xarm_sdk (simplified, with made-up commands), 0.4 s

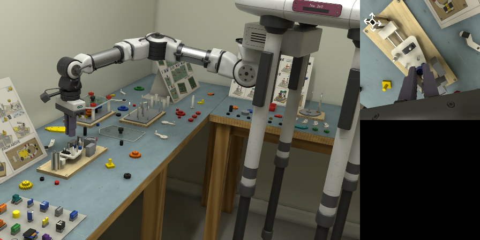R 660 462 105, 0 0 -100, 99 -15 0, 12. Base. Camera -372 1383 661, 51 -79 -34, -82 -57 9
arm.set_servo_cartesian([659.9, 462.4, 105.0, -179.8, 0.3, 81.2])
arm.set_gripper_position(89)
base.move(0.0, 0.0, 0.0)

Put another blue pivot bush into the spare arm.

arm.set_servo_cartesian([659.4, 469.9, 87.8, -180.0, -0.1, 80.3])
arm.set_gripper_position(0)
base.move(-0.1, 0.0, 0.0)
